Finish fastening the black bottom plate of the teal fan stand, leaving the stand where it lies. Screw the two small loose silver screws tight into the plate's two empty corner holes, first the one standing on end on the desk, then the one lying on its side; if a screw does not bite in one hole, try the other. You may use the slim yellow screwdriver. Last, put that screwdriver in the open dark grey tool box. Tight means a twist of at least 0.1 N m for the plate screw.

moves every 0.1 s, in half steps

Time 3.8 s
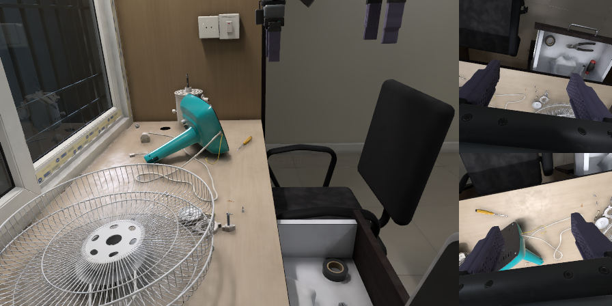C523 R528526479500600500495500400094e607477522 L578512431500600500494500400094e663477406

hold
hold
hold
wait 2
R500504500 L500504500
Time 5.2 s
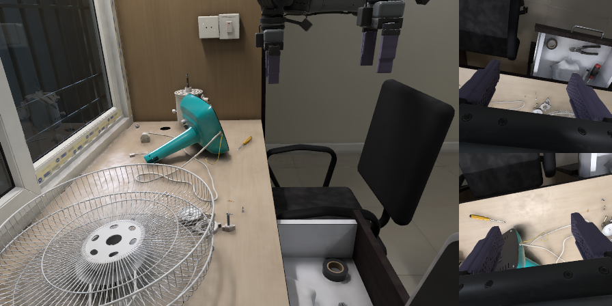C523 R528541479500600500495500400094e607490523 L578528431500600500494500400094e663490406

R500540500e500540500 L500540500e500540500
R500538500e500540500 L500538500e500540500
R500538500e500540500 L500538500e500540500
R500538500e500540500 L500538500e500540500
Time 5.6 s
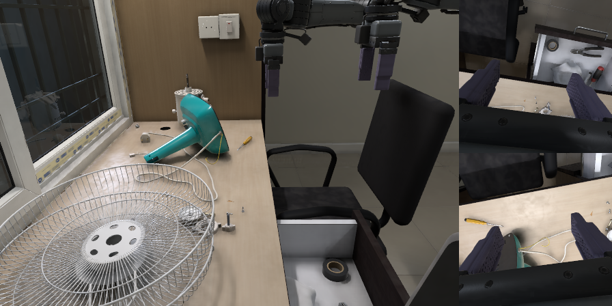C523 R528550479500600500495500400094e607499523 L578536431500600500494500400094e663499406

R500540500e500540500 L500540500e500540500
R500542500e500540500 L500542500e500540500
R500540500e500540500 L500538500e500540500
R500538500e500540500 L500538500e500540500
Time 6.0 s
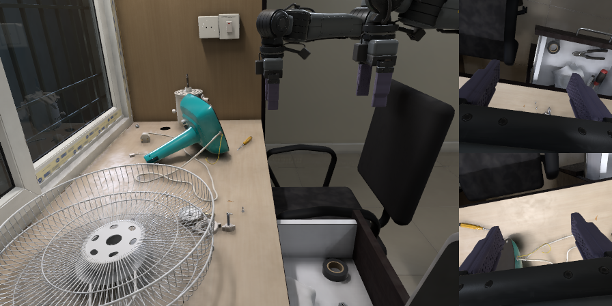C523 R528559479500600500495500400094e607508523 L578545431500600500494500400094e663508406

R500540500e500540500 L500540500e500540500
R500540500e500540500 L500540500e500540500
R500538500e500540500 L500538500e500540500
R500538500e500540500 L500538500e500540500
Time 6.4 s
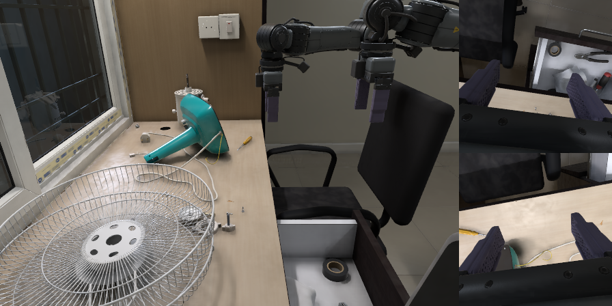C523 R528567479500600500495500400094e607517523 L578553431500600500494500400094e663517406

R500538500e500540500 L500538500e500540500
R500540500e500540500 L500540500e500540500
R500540500e500540500 L500540500e500540500
R500536500e500540500 L500536500e498540499
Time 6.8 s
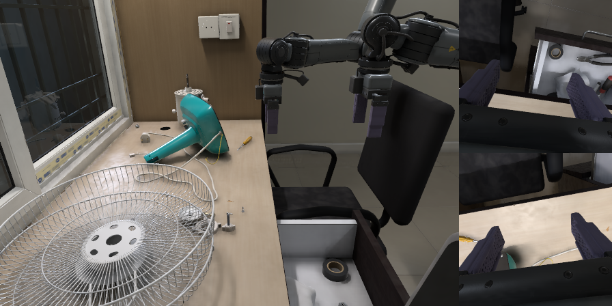C523 R528577479500600500495500400094e607526523 L578563431500600500494500400094e663526406

R500526500e500540500 L500526500e497542501
R500516500e500526500 L500516500e497528501
hold
hold
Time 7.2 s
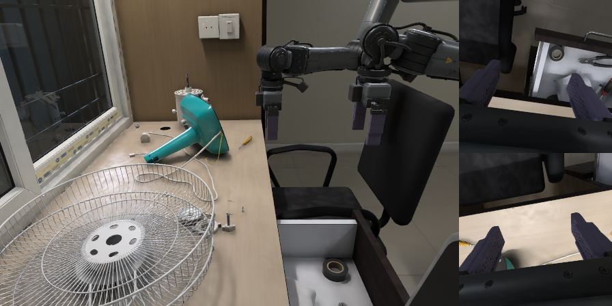C523 R528580479500600500495500400094e607532523 L578567431500600500494500400094e663532406

hold
hold
R499500502499500502460 L496502499500500500461
R493498506495506507460 L478508496501500503500
